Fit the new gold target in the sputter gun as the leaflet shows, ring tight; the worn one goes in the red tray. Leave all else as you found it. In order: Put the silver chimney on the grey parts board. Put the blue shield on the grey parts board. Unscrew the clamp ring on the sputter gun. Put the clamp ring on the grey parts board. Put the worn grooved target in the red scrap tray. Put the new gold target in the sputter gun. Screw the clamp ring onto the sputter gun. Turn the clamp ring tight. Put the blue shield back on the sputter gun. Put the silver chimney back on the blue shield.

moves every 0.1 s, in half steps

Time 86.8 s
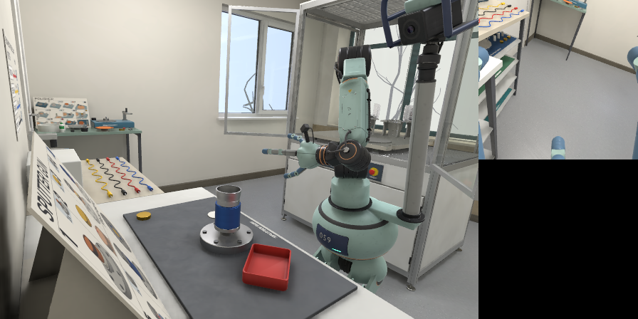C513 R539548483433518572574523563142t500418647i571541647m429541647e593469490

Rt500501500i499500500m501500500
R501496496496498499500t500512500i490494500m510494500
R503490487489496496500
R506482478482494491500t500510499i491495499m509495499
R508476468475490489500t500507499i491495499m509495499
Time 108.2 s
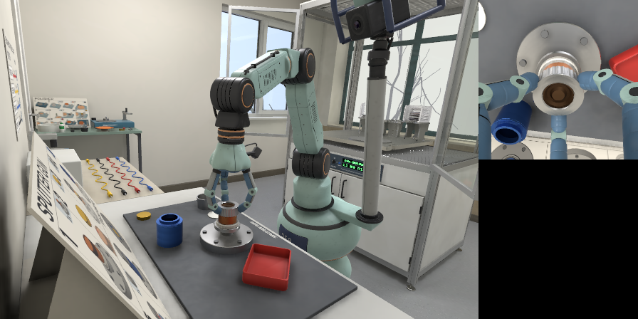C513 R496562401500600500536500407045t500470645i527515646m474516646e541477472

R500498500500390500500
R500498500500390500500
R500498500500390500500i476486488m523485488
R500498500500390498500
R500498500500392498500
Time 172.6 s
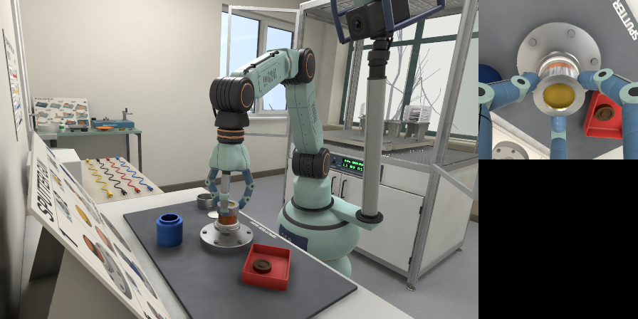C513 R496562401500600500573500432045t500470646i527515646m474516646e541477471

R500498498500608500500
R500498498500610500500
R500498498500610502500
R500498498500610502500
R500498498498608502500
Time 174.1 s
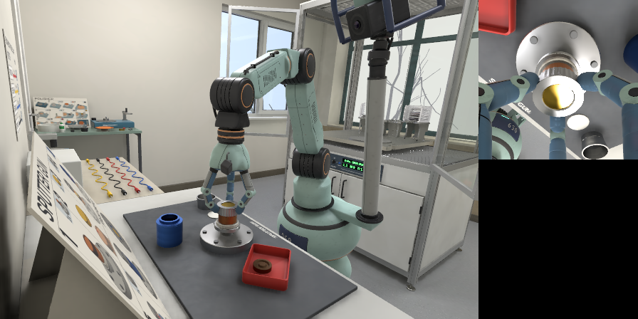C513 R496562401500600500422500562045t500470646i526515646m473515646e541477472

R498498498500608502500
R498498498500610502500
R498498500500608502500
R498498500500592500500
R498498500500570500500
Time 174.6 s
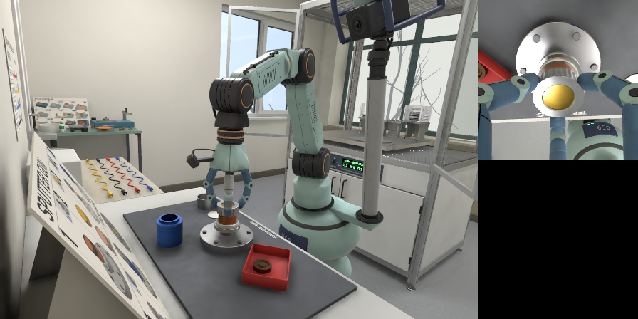C513 R496563401500600500503500600045t500470646i526516646m473515646e541477471

R498498500500540502500
Ri475485488m526485487
hold
hold
R498498500500498500500t500511497i487492495m514492495
R498498500500494500500t500499500i499500500m501500500
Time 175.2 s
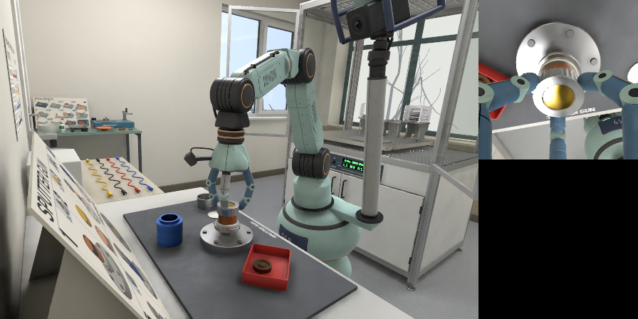C513 R496562401500600500514500599046t500470646i526516646m472515646e541477472

R498498500500482500500t500498500i502501500m498501500
R500498500500468500500t500496500i504502500m497502500
R500498500500446500500t500494500i506502500m496503500
R500500500500426500500t500494500m497503500
R500500500502408500500t500496500
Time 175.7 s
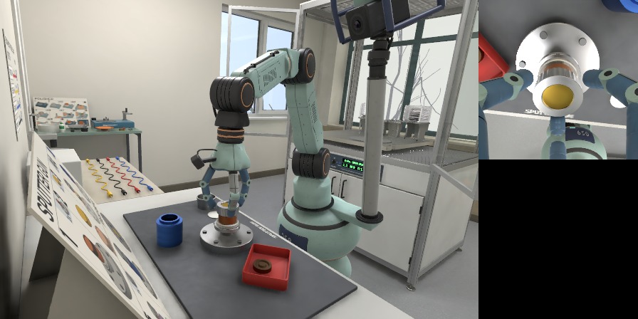C513 R495562401500600500467500595059t500462646i532519646m467519647e541477472

R500500500502398498500
R500500500500396498500i501500500
R500500500500396498500
R500500500500396500500
R500502500500394500500
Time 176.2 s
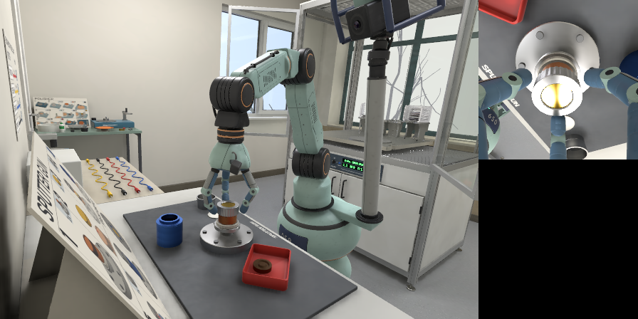C513 R496562401500600500403500526060t500462646i533519646m467519647e541477471

R500500500500394498500
R500500500500396498500
R500500500500394498500
R500500500500394500500
R500500500500394500500
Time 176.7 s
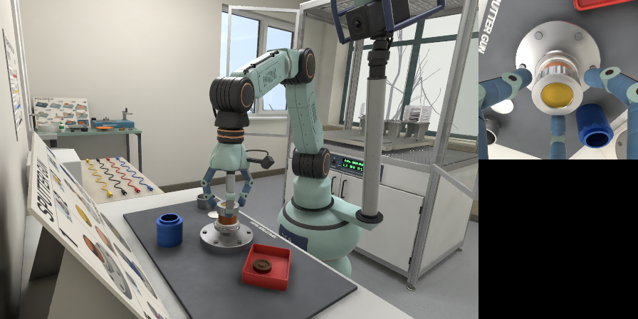C513 R496562401500600500425500434060t500462646i533519646m467519647e541477472

R500500500500398498500
R500500500500396498500
R500500500500394500500
R500500500500396500500
R500500500500396500500
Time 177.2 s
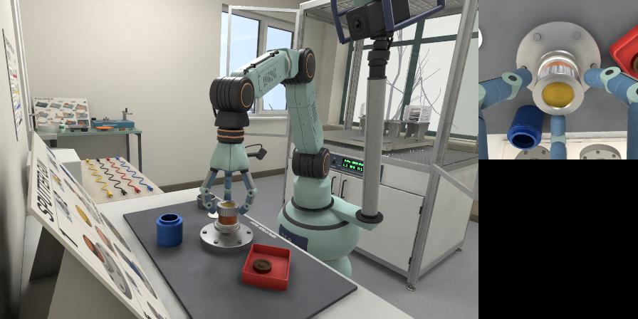C513 R496562401500600500514500401060t500462646i533519646m467519647e541477472

R500500500500396500500
R500500500500396500500
R500500500500396500500
R500500500502398500500
R500500500502412500500
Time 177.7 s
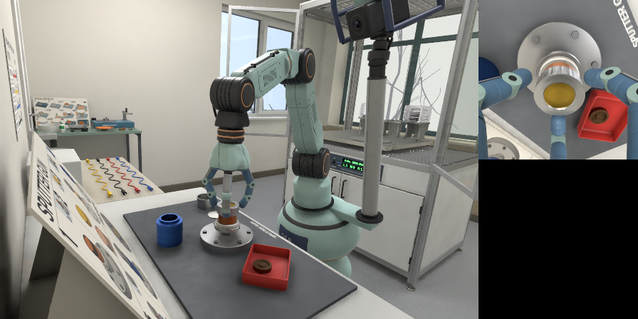C513 R496562401500600500589501454060t500462646i533519646m467519647e541477472

R500500500500434498500
R500500500500464498500
R500500500500488500500
hold
hold
R500500500500502500500t500511500i490494500m510494500
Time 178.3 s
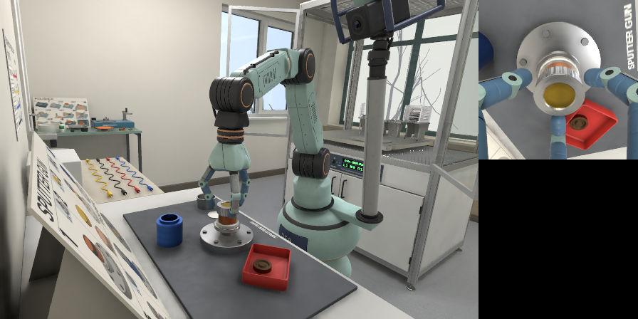C513 R496562401500600500597500476060t500462646i533519646m467519647e541477471

R500500500500504500500
R500500500500508500500t500508500i494496500m507496500
R500500500500516500500t500503498i493496497m506496497
R500500500500532500500t500511495i482490492m517490492
R500500500500550500500t500519492i473485486m526485486
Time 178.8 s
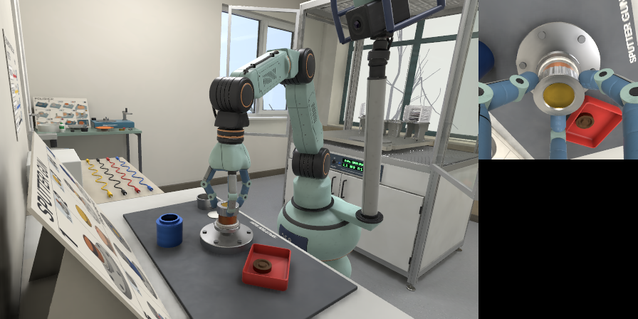C513 R496562401500600500593500463046t500469646i528515646m473515646e541477471

R500500500500576502500t500519492m525486487
R500498500500598502500i474487487
R500498500500606500500
R500498500500610500500
R500498498500610502500t500518493
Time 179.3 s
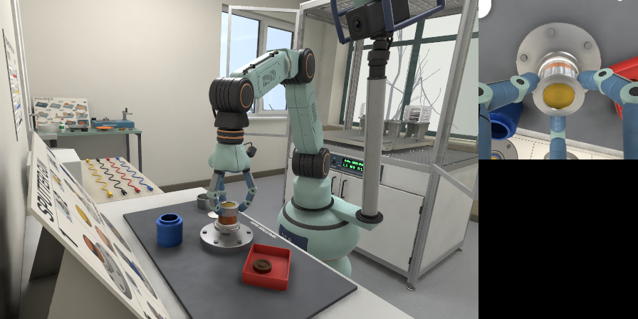C513 R496562401500600500530500405045t500470645i528515646m474515646e541477471

R500498498500608502500
R500498498500610502500
R500498498500610502500
R500498498498608502500
R500498498498610502500
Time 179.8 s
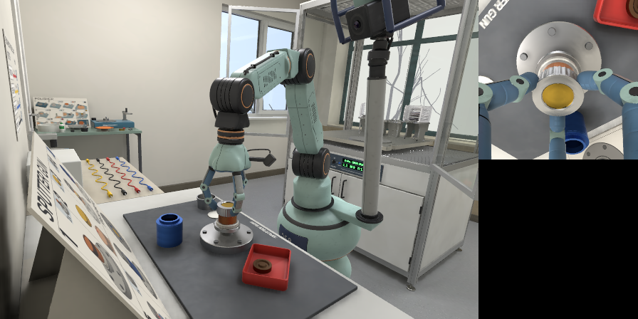C513 R496563401500600500435500424045t500469646i527514645m473514646e541477471

R498498498500610500500
R498498498500610500500
R500498498500608502500
R500498498500608502500
R498498498500610502500
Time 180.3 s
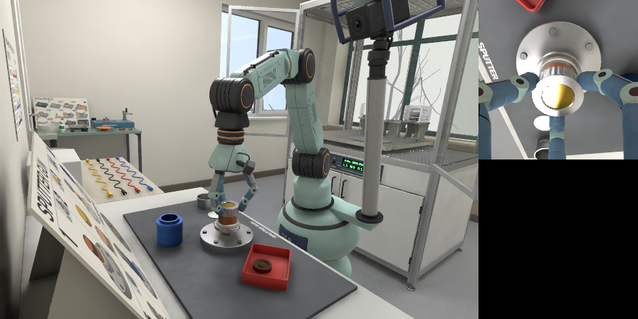C513 R496563401500600500401500516045t500469646i527515645m473514646e541477471

R498498498500610502500
R500498498500610502500
R498498498500608502500
R498498498500610502500
R498498498500606502500
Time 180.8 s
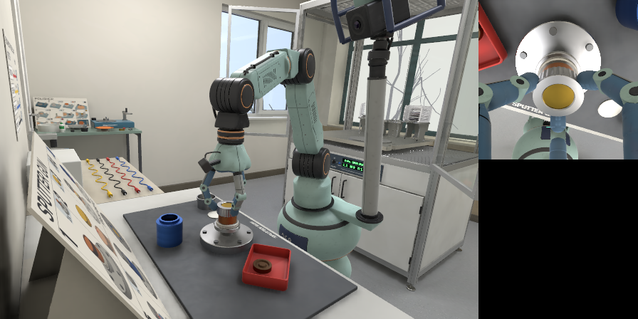C513 R496563401500600500463500593045t500470645i528514645m474515646e541477471

R498498498500590502500
R498498498500572502500i473491489m523484488
R498498500500542500500i471496489m520478488
Ri470500489m518473487
Ri470502489m516471487
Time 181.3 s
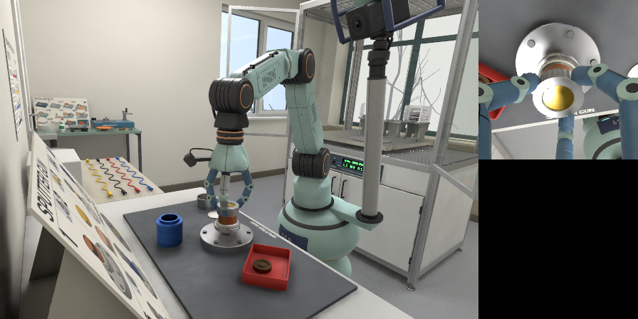C513 R495563401500600500514500599045t500470645i529507645m479524645e541477471

Ri470504489m515469487
hold
Ri470504489m514468487
R502496500m514467486
hold
Rt501519492i471503489m513466486
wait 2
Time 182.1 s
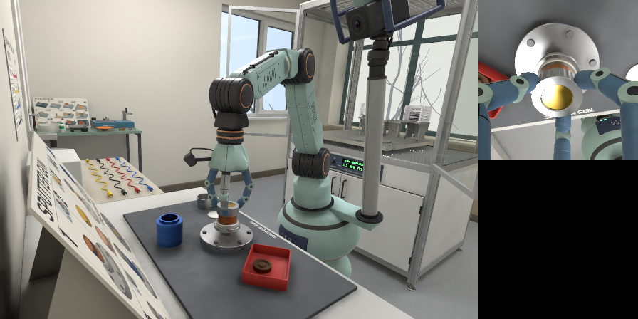C513 R495563401500600500512500599044t500469645i526512645m476520646e541477471

R502496498t500510497i485500496m511484494
R502494498t500501500i500499500m501501500
Rt500498500i502500500m499502500
R502492498t500496500i503501500m497502500
R500478500t500489500i509506500m489503500
R496466501t500477501i521515500m476509500
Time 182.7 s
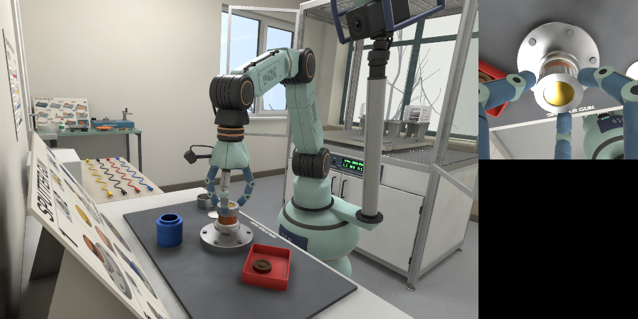C513 R496560401500600500514500599055t500464646i531514646m472524646e541477472

R479460498t500479501i520515500m478506500
R456462497i513510500m485503500
R431476494i504504500
R415494493
R407504493
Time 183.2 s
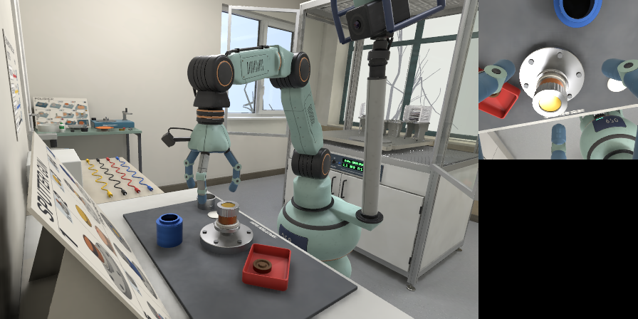C513 R482552399500600500515500599097t500443647i550528647m451529647e535481468

R409510492
R419522492
R436534495
R463538497
R485534499
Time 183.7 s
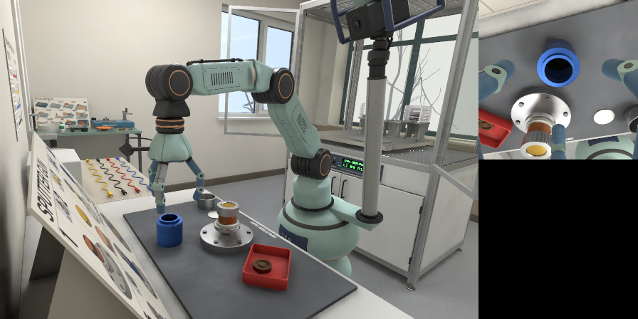C513 R463559398501600500515500599097t500443647i549528647m451529647e523493460

R496520499
hold
hold
hold
R502526500t500513500i490494500m510494500
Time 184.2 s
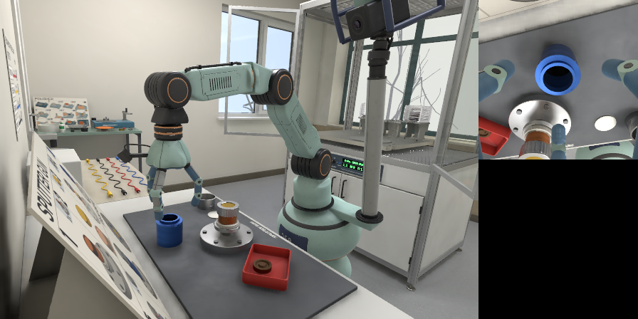C513 R462562398500600500515500599097t500444647i549528647m451529647e523493460

R500552500
R500556498i490494500m510494500
R500544500t500512500i489494500m510494500
R500528500t500512500i489494500m510494500
R500516500t500513500i489494500m510494500
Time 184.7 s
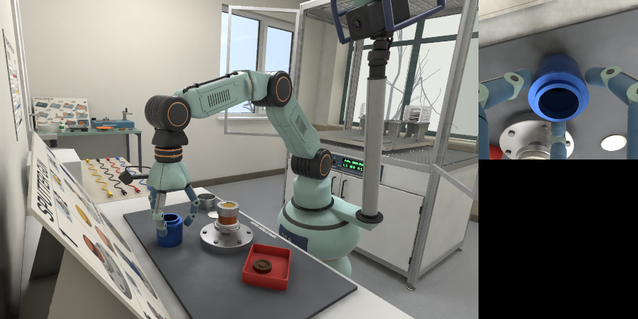C513 R462574397500600500515500599058t500464647i533519647m467519647e522495459

R500506500t500506500i494497500m509494500
Rt500502499i498499499m501499499
Rt500510496i488493496m511493496
Rt500519493i477487491m521488491
Rt500525491i471484487m528484487
Rt500523491
hold
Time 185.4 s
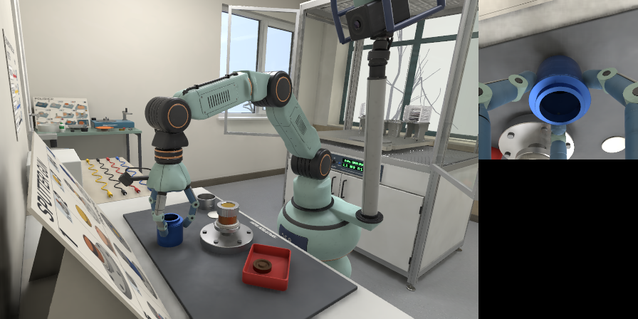C513 R462574398500600500515500599053t500468646i530518646m469518646e522495459

hold
R500500500i472483487
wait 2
R500484500
R500462500
R508438500
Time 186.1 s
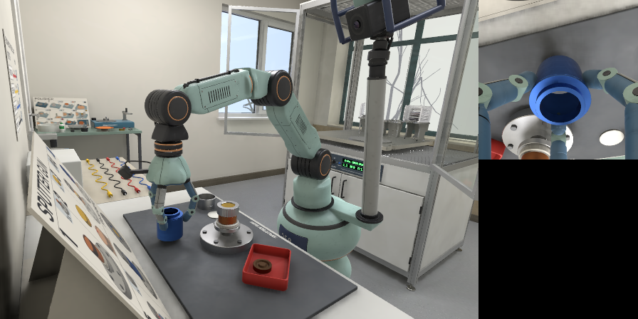C513 R463569398500600500515500599053t500468646i530518646m469518646e522494459

R519422502
R538416505
R557422507
R577438507
R589458508
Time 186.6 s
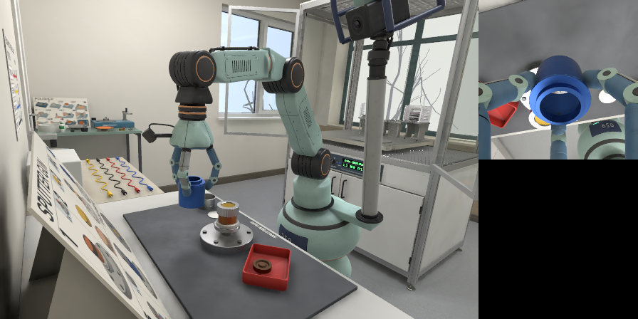C513 R477550399500600500515500599053t500468646i530518646m469518646e531484465

R591478508
R588492509
R569498506
R548498505
R523500501
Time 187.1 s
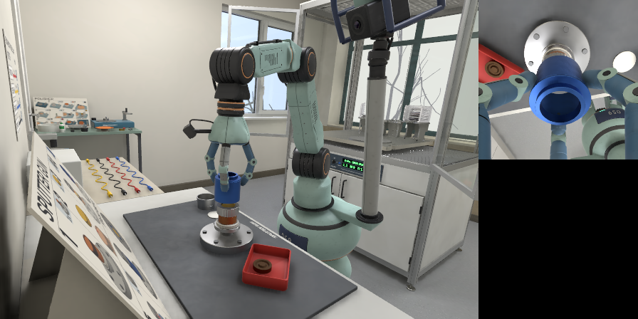C513 R496548401500600500515500599053t500468646i530518646m469518646e543475473

R508500500
hold
hold
R498506498
R497510496
R498514498
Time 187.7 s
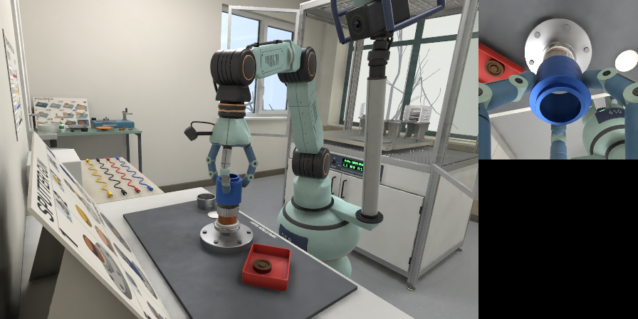C513 R496549401500600500515500599053t500468646i530518646m469518646e543476473

R500516500m528485488
R500518500
R500520500
R500530500
R500536500
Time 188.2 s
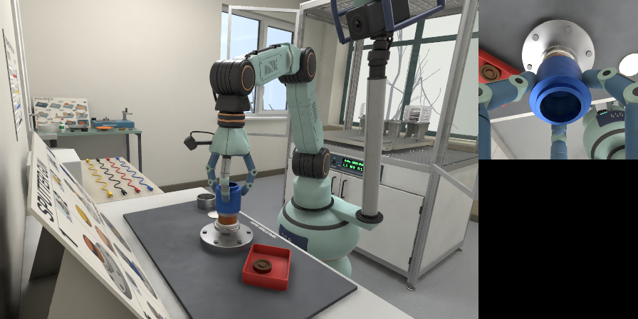C513 R496555401500600500515500599053t500468646i531518646m470519646e542476472

R500538500
R500536500
R500528500
R500518500
hold
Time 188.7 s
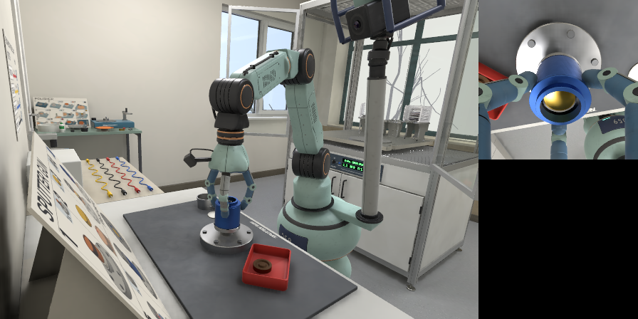C513 R496563401500600500515500599053t500468646i531518646m470519646e541477471

R500502500
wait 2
Rt500511497i485492495m515492495
R500500500t500501500i499500500m501500500
Rt500498500i502501500m498501500
R500496500t500496500i503502500m497502500
R500480500t500489500i508505500m491505500
R498460502t500477500i518510500m481510500
R497442513t500481500i514508500m485507500
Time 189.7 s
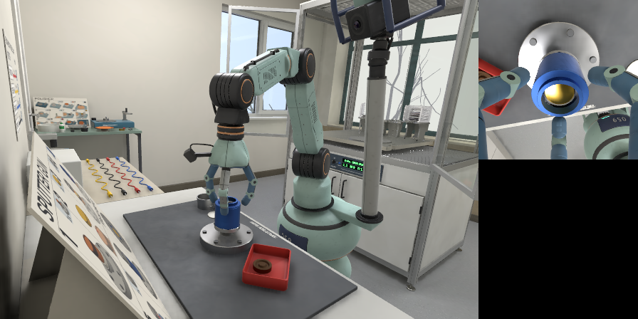C513 R496559401500600500515500599075t500455647i540523647m460524647e542476472

R490436531t500489500m491504500
R479458559
R471486586
R467498597
R467500599
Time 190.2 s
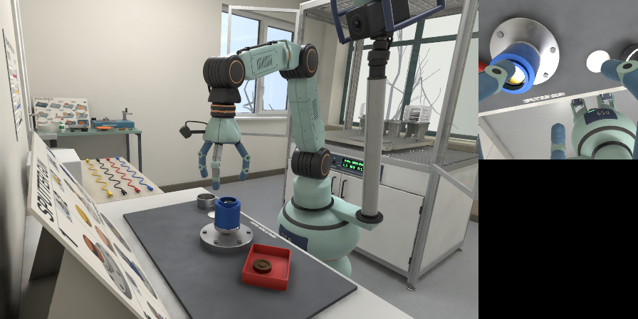C513 R489550418500600499515501599096t500444647i548528647m451528647e546471483

R467504599
R468510594
R468524592
R471538586
R476554570
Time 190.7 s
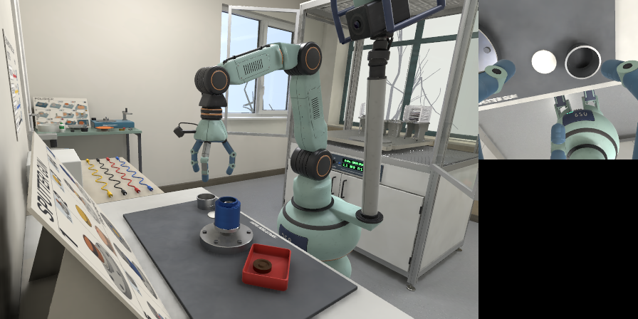C513 R480555443500600499515501599096t500444647i548528647m451528647e550469491

R482566551
R491560528
R498544511
R500524502
R500508500
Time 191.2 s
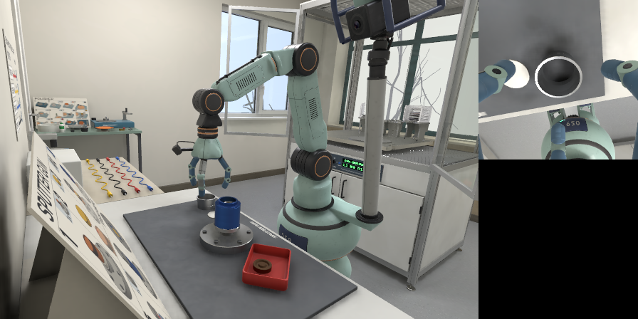C513 R478568451500600500515500599096t500444647i548528647m451528647e547469490

hold
hold
R500520500t500512500i490494500m510494500
R498540500
R498544500t500511500i490494500m510494500
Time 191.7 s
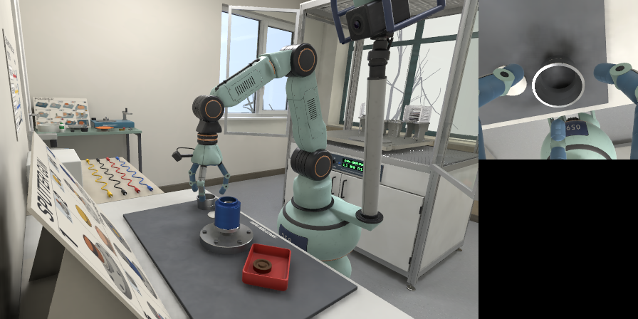C513 R478574451500600500515500599077t500454647i541523647m459523647e545470489

R500534500t500512500i490494500m510494500
R502522502t500512500i489494500m511494500
R500510500t500513500i489494500m511494500
R500504500t500506500i490494500m511494500
Rt500504498i496498498m504498498
Rt500510496i489493495m511493495
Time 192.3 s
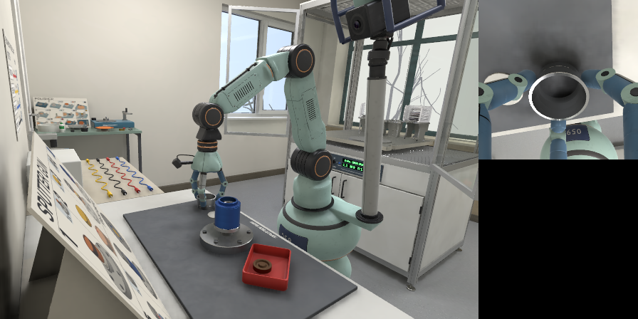C513 R478578451500600500515500599053t500466647i530517648m470517648e543471488

Rt500516493i481489491m518489491
Rt500517494i480488492m519489492
hold
R500496500
R500482500t500515495
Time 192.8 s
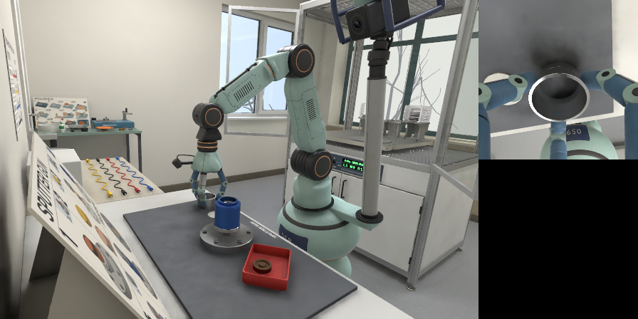C513 R478577451500600500515500599050t500467646i529517646m471517646e543471488

R500466498
R502444491
R507428482
R512422467
R518424447
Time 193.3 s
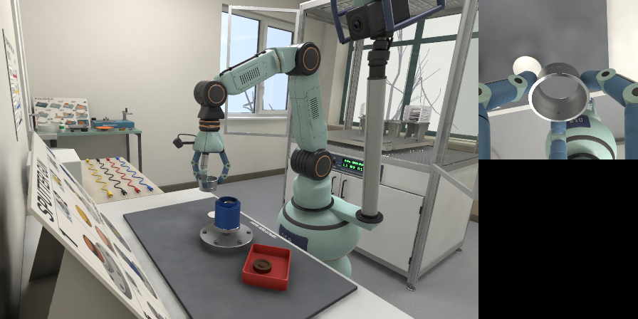C513 R480560446500600500515500599050t500467646i529517646m471517646e548469490

R523438432
R527450421
R529464414
R531474410
R532484408
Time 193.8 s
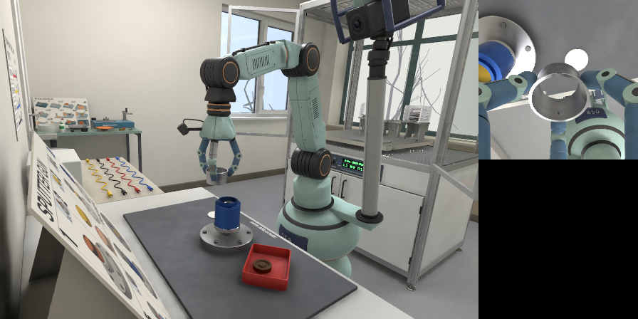C513 R488549423500600501515499599050t500467646i529517646m471517646e547470486

R532490408
R529496414
R527498423
R521500441
R514500458
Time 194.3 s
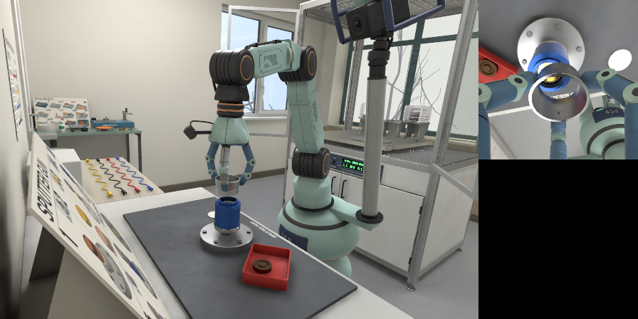C513 R495549403500600501515499599050t500467646i529517646m471517646e543475475

R508500478
hold
hold
hold
Ri482487492m518488492
hold
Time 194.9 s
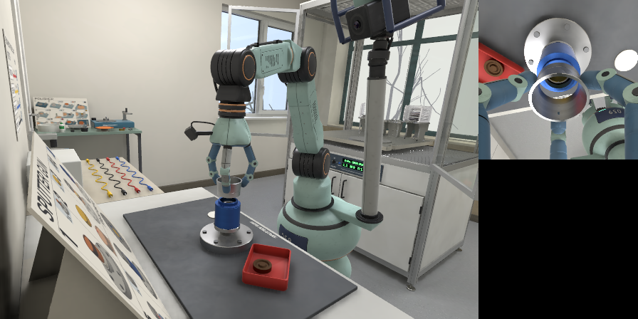C513 R496549401500600500515500599050t500467646i529517646m471517646e543475474

R498504500
R498510498
R500514498
R500516500
R500518500
